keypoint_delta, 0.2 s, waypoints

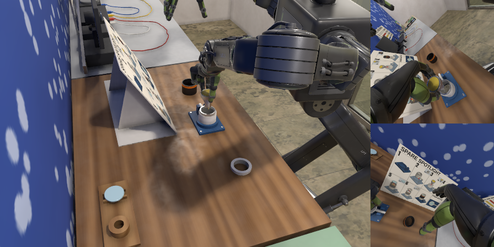R 3 348 1004, 0 100 0, -99 0 -15, 96, tips 15 -12 123, 21 106 124, 4 106 125, -13 107 122, -28 104 102. L 70 530 824, -1 100 4, 22 4 -97, 41, tips 15 -18 124, 23 -75 125, 6 -74 125, -10 -43 56, -22 -42 51. Base. Camera 658, 0 62 78, 100 0 0

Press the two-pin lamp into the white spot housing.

R500500500500500500500500500 L501501502496500515503501487t502480496i500510499m500509498r500500500l500500500 B500500500
